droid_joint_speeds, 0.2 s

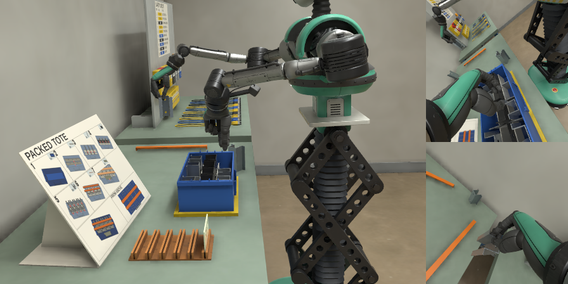R joints 65 51 -51 74 64 -65 9, 628 -352 218, 1 0 -100, 99 12 1, 0, tips 14 40 124, 24 50 126, 6 52 125, -10 43 56, -22 42 51. L joints 48 90 -58 118 122 -63 -69, 334 277 170, -3 -3 -100, -9 100 -3, 23, tips 15 -28 124, 24 -66 125, 6 -66 125, -10 -40 66, -21 -39 59. Torso joints 356. Base. Camera 278 1548 507, 7 -97 -25, -100 -6 -4

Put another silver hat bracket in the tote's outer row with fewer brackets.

[0.00, 0.02, 0.00, 0.06, -0.01, -0.01, 0.04, 1.00, 0.000, 0.000, 0.000, 0.000, 0.000, 0.000, 0.000, 0.000, 0.000, 0.000, 0.000, 0.000, 0.000, 0.000, 0.000, -0.01, 0.04, -0.01, 0.01, 0.03, 0.01, -0.04, 0.76, 0.000, 0.000, 0.000, 0.000, 0.000, 0.000, 0.000, 0.000, 0.000, 0.000, 0.000, 0.000, 0.000, 0.000, 0.000, 0.000, -0.015, 0.036, 0.00]
